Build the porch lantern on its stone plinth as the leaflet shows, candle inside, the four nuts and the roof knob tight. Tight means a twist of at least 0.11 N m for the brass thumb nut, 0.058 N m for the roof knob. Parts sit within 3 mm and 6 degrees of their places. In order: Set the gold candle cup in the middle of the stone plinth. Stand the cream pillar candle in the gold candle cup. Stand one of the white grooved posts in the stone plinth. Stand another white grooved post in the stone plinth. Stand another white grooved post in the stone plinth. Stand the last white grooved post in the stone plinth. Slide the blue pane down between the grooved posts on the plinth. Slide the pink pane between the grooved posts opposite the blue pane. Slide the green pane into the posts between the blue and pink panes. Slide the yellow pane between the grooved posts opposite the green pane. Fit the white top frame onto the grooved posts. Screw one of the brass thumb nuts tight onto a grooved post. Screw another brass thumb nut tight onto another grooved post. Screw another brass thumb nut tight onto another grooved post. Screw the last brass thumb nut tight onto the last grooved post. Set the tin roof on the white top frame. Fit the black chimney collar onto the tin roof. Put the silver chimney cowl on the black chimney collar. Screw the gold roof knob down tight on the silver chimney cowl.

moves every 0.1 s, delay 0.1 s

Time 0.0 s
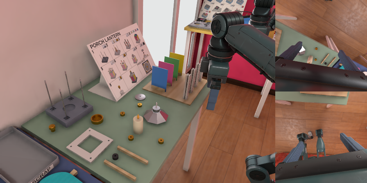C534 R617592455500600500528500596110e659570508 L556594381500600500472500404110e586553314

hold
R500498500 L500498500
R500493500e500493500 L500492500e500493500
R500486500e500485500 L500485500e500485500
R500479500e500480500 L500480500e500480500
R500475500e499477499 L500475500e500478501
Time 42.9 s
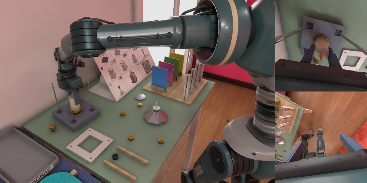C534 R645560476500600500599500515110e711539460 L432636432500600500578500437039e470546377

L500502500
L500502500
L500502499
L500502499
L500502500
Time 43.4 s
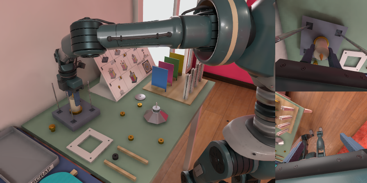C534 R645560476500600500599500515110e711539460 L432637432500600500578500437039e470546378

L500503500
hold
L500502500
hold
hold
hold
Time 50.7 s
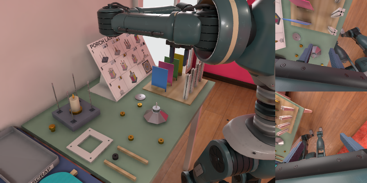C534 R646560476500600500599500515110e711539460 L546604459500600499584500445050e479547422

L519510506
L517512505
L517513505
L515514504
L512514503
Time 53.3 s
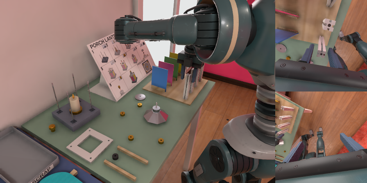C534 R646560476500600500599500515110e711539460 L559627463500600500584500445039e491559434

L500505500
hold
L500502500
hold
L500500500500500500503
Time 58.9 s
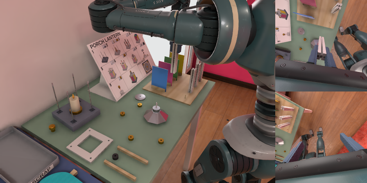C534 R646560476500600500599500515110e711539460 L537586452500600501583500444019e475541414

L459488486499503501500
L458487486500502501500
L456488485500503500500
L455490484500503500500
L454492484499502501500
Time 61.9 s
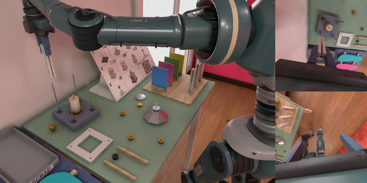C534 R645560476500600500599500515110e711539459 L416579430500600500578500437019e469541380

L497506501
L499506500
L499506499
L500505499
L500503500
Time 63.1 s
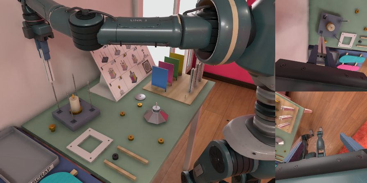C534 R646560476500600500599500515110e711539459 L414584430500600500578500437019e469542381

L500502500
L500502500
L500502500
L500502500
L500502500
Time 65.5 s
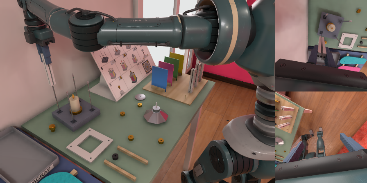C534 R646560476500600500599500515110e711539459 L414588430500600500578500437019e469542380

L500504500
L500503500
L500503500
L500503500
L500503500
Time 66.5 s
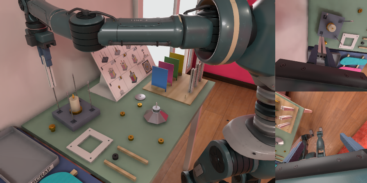C534 R646560476500600500599500515110e711539459 L415590430499600500578501437020e470542379

L499511500
L500504500
L501502500
L500503501
L500505501
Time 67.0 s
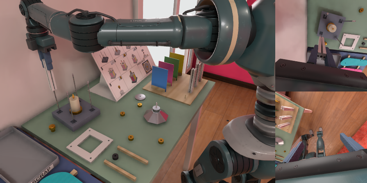C534 R646560476500600500599500515110e711539459 L415594430500600500578500437019e470543379

L500504500
L500503500
L500504500
L501505500
L501505500
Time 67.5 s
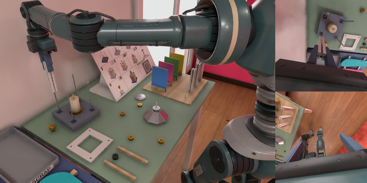C534 R646560476500600500599500515110e711539459 L414596430500600500578500437019e470543380

L500504501
L500504501
L500505500
L500505500
L500504500
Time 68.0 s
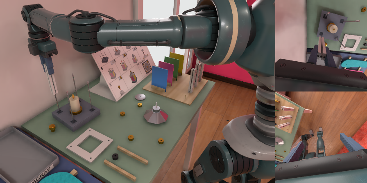C534 R645560476500600500599500515110e711539459 L414599430500600499578500437019e470543379

L500504500
L500504500
L500504500
L500505500
L500505500
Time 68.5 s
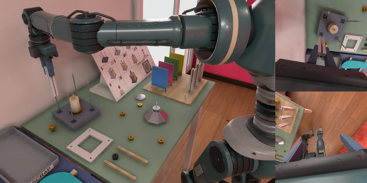C534 R645560476500600500599500515110e711539459 L414601430500600500578500437019e470543379

L500504500
L500504500
L500505500
L500505500
L500505500
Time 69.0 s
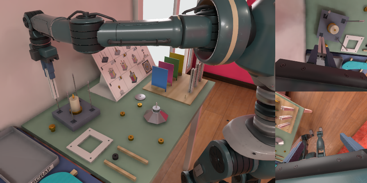C534 R646560476500600500599500515110e711539459 L414604430500600500578500437019e470544380

L500505500
L500505500
L500506500
L501506500
L501505500
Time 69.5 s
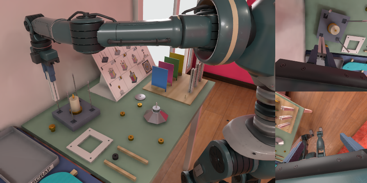C534 R646560476500600500599500515110e711539459 L414607430500600500578500437019e470544380

L500505500
L500506500
L500506500
L500505501
L500505501
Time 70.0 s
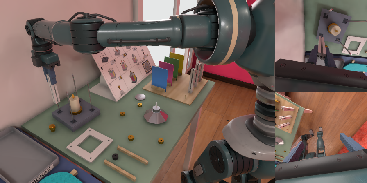C534 R645560476500600500599500515110e711539459 L414610430500600500578500437019e469545380

L500506501
L500506501
L500506501
L500506501
L500506501
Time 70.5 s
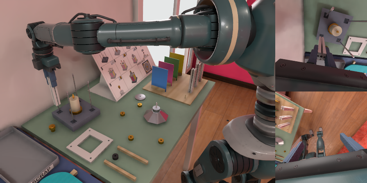C534 R645560476500600500599500515110e711539459 L414614430500600500578500437019e469545381

L500506501
L501506500
L501506500
L500506500
L500505501
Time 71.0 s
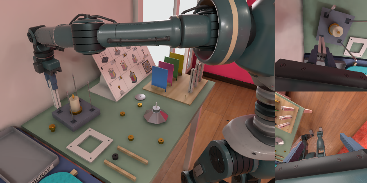C534 R645560476500600500599500515110e711539459 L414617430500600500578500437019e469546382

L500505501
L500506501
L500507500
L500507500
L501506500
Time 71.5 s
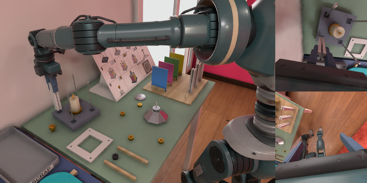C534 R646560476500600500599500515110e711539459 L414620430500600500578500437019e470547383

hold
L501501501
L500501501
hold
hold
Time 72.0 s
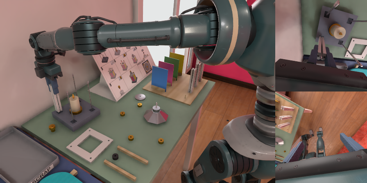C534 R646560476500600500599500515110e711539459 L414622430500600500578500437019e470547383

hold
L501501500
L501502500
L501503500
L500503501
L500502501
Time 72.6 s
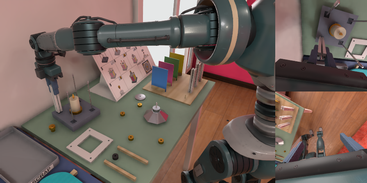C534 R645560476500600500599500515110e711539459 L414623430500600500578500437019e470547383

L500502501
L500503500
hold
L500502500
L500502500
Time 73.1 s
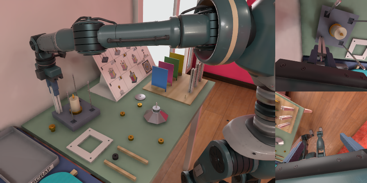C534 R645560476500600500599500515110e711539459 L414624430500600500578500437019e470548384

L500502500
L501502500
L501502500
L501502501
L501502501
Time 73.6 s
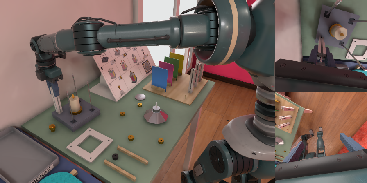C534 R645560476500600500599500515110e711539459 L414625430500600500578500437019e470548384

hold
hold
L501502501
hold
hold
L501503501500500500516
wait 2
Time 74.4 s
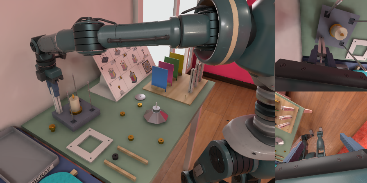C534 R646560476500600500599500515110e711539459 L415625430500600500578500437024e470548385

hold
hold
hold
hold
L500498500
L500496500
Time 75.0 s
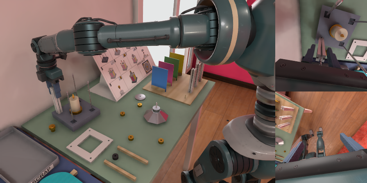C534 R646560476500600500599500515110e711539459 L415626430500600500578500437035e470548385

L499494500
L499492500
L500490500
L501489500
L501489500
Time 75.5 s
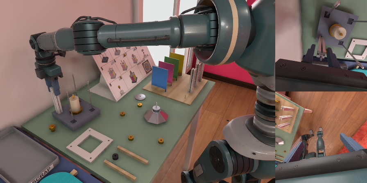C534 R645560476500600500599500515110e711539459 L414622430500600500578500437035e470547383

L500488500500500500505
L500487500
L501485500
L500483501
L500483501
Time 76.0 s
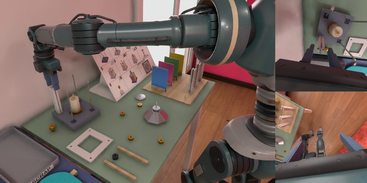C534 R645560476500600500599500515110e711539459 L415615430500600500578500437040e469545381

L500487500
L500490500
L500495500500500499505
hold
L500500500
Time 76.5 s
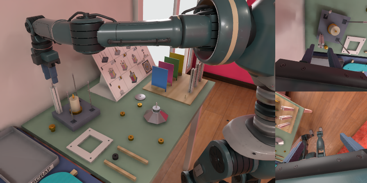C534 R646560476500600500599500515110e711539459 L415608431500600500578500437044e469544380

L500500500500500500497
hold
hold
L510497499
L522494499
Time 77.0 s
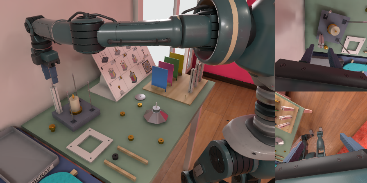C534 R646560476500600500599500515110e711539459 L415608431500600500578500437042e469544380

L533490499
L540488499
L543488500500500500500
L543489500
L543491501e505497481
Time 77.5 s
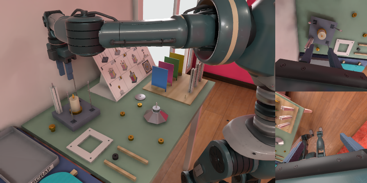C534 R646560476500600500599500515110e711539459 L433603430499600500578501437042e471540366

L542492503
L541495506
L542498507
L542498509
L543498511
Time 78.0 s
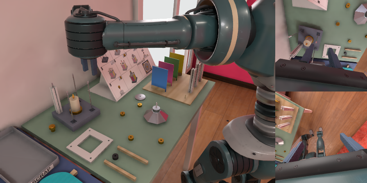C534 R646560476500600500599500515110e711539459 L456600432499600500578501437042e473538359

L543499513500499499500
L543500514500499499504
L544501517500499499500
L544502519500498500500
L545502520500498500500
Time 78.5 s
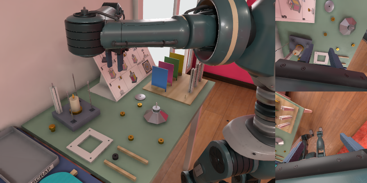C534 R646560476500600500599500515110e711539460 L480599440500600500579500438046e472539365

L545501519500498499500
L546502520500498499500
L546503521500498500504e498510543
L545502522e501509546
L544501522500498500500
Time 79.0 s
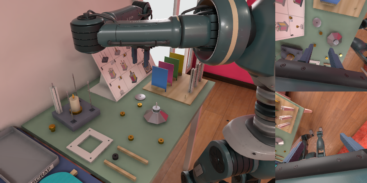C534 R645560476500600500599500515110e711538459 L506600451500600500581500442050e469545385

L542501521
L540501521500498499500
L538502520
L537503518500499500500
L535503516501499500500
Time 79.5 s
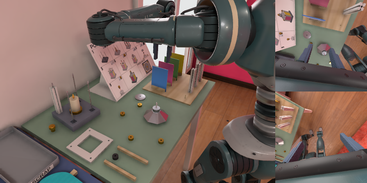C534 R645560476500600500599500515110e711539460 L529601463500600499583500444050e475551411

L533502514501499500500
L529503512
L527504512
L524504509
L522505506e513501517
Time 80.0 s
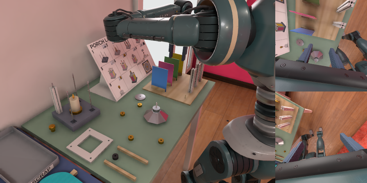C534 R646560476500600500599500515110e711539460 L547603470500600500584500445050e485554429

L521507507
L521508508
L520510508
L519512507
L518513506
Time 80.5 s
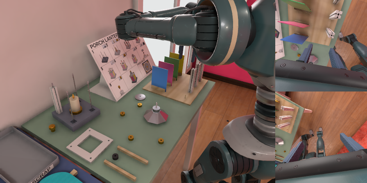C534 R646560476500600500599500515110e711539460 L558607474500600500584500445050e493556438

L516512505
L515513504
L513514503
L510511502
L506507501
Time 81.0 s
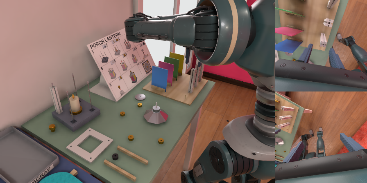C534 R646560476500600500599500515110e711539460 L567614477500600500584500445050e500561443

hold
L500501500
hold
hold
L500503500
L500506499
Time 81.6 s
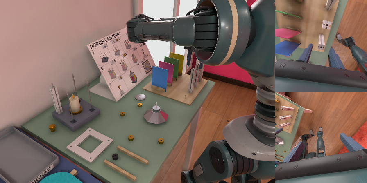C534 R645560476500600500599500515110e711539460 L569616477500600500584500445050e501562444

L500509499
L500511500
L500510501
L500510500500500500503
L501509500
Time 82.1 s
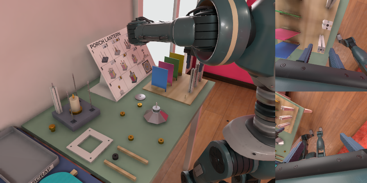C534 R646560476500600500599500515110e711539459 L569621477500600500584500445050e502564443

L501507501500500500493
L500507500
L499507499500500500494
L499507499
L500507500500500500495
